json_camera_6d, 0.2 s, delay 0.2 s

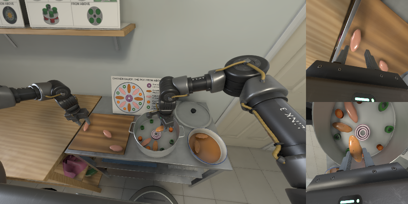R 63 150 609, 0 72 70, -38 -64 66, 33. L -470 144 698, 0 72 69, 98 -12 13, 48. Base. Camera 664, 0 -72 -70
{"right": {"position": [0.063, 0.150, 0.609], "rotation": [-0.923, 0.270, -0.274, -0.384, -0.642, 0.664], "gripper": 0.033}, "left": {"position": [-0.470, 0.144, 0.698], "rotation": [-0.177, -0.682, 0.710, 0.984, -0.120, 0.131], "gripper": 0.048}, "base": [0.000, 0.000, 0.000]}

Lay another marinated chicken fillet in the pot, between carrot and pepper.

{"right": {"position": [-0.013, 0.165, 0.644], "rotation": [-0.995, 0.069, -0.074, -0.101, -0.693, 0.714], "gripper": 0.024}, "left": {"position": [-0.479, 0.151, 0.708], "rotation": [-0.187, -0.683, 0.706, 0.982, -0.126, 0.138], "gripper": 0.048}, "base": [0.000, 0.000, 0.000]}
